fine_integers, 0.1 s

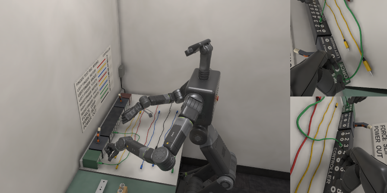R 531 -5 65, 60 -18 -78, 28 96 0, 7, tips 18 31 106, 18 63 108, 6 44 74, -9 40 66, -21 39 60. L 483 384 60, 49 46 -74, -49 85 20, 7, tips 17 -31 106, 18 -63 108, 6 -43 74, -10 -40 66, -21 -39 59. Base. Camera -180 1482 1296, 29 -80 -53, -94 -34 -1
53124,-481,6457,3485,24467,-1244,688,1759,3140,10647,1781,6299,10795,639,4356,7385,-944,3997,6557,-2089,3878,5975,48322,38438,6049,-5434,24045,4810,662,1734,-3147,10637,1768,-6305,10802,615,-4313,7393,-968,-4005,6573,-2126,-3883,5929,0,0,0

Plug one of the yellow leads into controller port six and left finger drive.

53317,-5272,6061,5627,24048,-1981,694,1763,3133,10648,1716,6287,10772,636,4355,7336,-949,4004,6544,-2063,3880,5976,48155,37214,5770,-7775,23428,5214,641,1726,-3168,10634,1760,-6301,10767,610,-4331,7423,-976,-3996,6527,-2103,-3884,5930,14,5,-1
